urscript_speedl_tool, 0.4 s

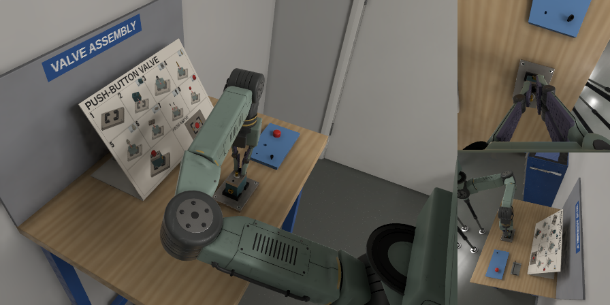R 50 682 714, 0 100 0, 97 0 -24, 9. Base. Camera 1628, 2 67 74, 100 -3 0

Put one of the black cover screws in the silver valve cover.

speedl(in_tool([0.001, -0.005, 0.002, 0.01, 0.00, -0.54]), a=5)
rq_move(205)
set_base([0.000, 0.000, 0.000])
